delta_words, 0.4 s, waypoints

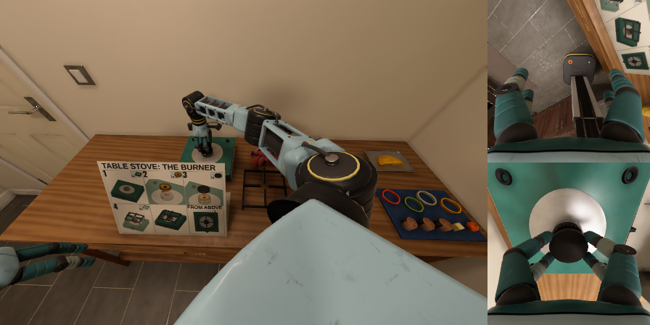R -183 543 562, 0 100 0, -5 0 -100, 43, tips 19 -30 131, 19 30 131, -19 30 131, -19 -30 131. L -349 354 13, 0 100 0, 62 0 79, 112, tips 19 66 131, 19 -66 131, -19 -66 131, -19 66 131. Base. Head -52 50. Camera 672, 0 77 64, 100 0 0

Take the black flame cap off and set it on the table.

R right 3 up 13 cw 1 close 15t500504499i500491499m500491498r500508498 L right 0 tipaway 0 B500500500
